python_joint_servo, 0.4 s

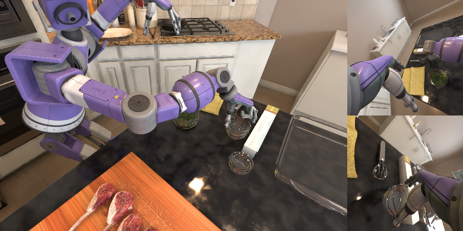R joints 106 36 -75 69 -134 68 -160, 705 -263 68, 7 -37 -93, 98 17 0, 96, tips 15 -12 123, 24 105 124, 6 106 126, -10 40 66. L joints 152 13 -76 98 91 -104 85, 417 -53 358, 0 0 -100, -100 0 0, 96, tips 15 12 123, 21 -106 124, 4 -106 125, -13 -107 122. Torso joints 431. Camera 377 -720 553, 10 73 -67, 99 -12 1
right.servo_j([1.843, 0.620, -1.307, 1.205, -2.340, 1.182, -2.801])
right.gripper.move(0.096)
right.move_thumb(0.015, -0.012, 0.123)
right.move_index(0.024, 0.105, 0.124)
right.move_middle(0.006, 0.106, 0.126)
right.move_ring(-0.010, 0.040, 0.066)
left.servo_j([2.661, 0.233, -1.326, 1.706, 1.596, -1.812, 1.475])
left.gripper.move(0.096)
left.move_thumb(0.015, 0.012, 0.123)
left.move_index(0.021, -0.106, 0.124)
left.move_middle(0.004, -0.106, 0.125)
left.move_ring(-0.013, -0.107, 0.122)
torso.move(0.431)

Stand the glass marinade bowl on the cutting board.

right.servo_j([1.899, 0.712, -1.261, 1.467, -2.259, 1.361, -2.700])
right.move_index(0.024, 0.106, 0.124)
right.move_ring(-0.010, 0.040, 0.065)
